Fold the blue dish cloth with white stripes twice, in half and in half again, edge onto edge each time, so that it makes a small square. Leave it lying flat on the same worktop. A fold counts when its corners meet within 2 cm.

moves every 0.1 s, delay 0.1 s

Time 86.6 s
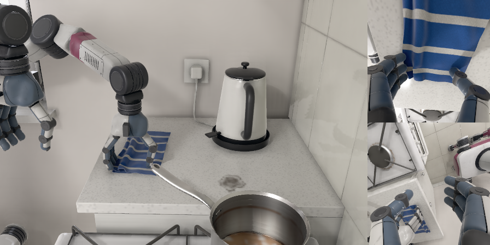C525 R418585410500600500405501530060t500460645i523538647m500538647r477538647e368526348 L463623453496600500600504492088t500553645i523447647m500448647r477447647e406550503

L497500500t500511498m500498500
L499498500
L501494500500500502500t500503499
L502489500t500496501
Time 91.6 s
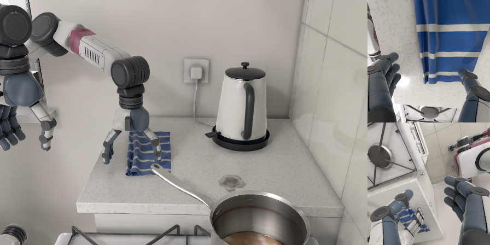C525 R418584410501600500405501530060t500460645i523538647m500538647r477538647e368526348 L464618454496600500600504495114t500567645i523436647m500436647r477436647e405548503

hold
hold
hold
L501498504500491500500t500493500i500507500m500507500r500508500
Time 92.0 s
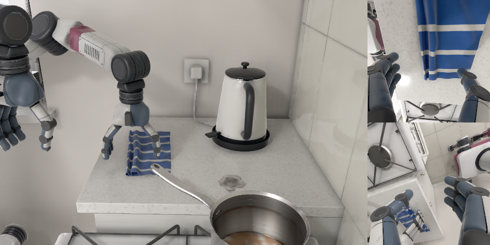C525 R418585410500600500405500530060t500460645i523538647m500538647r477538647e368526348 L464616454495600500600505495113t500566645i523436647m500436647r477436647e404547503

L503497508501481500500t500489500i500511500m500511500r500512500
L504495512501472499500t500490500i500511500m500511500r500511500
L504495513501467499500t500492500i500511500m500511500r500511500
L505495515501464499500t500494500i500511500m500511500r500512500
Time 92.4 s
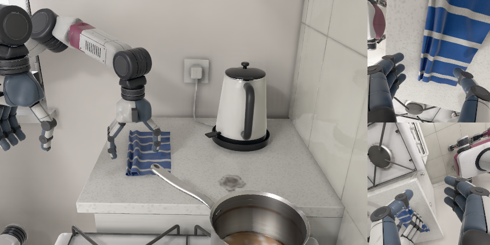C525 R418585410500600500405500530060t500460645i523538647m500538647r477538647e368526348 L465614458496600500597503525092t500557645i523447647m500447647r477447647e404546504

L505496515501463499500t500494500i500511500m500511500r500512500
L505497515501463499500t500493500i500510500m500510500r500505500
L505498515501463499500t500491500i500505500m500505500r500505500
L506498515501462499500t500490500i500504500m500504500
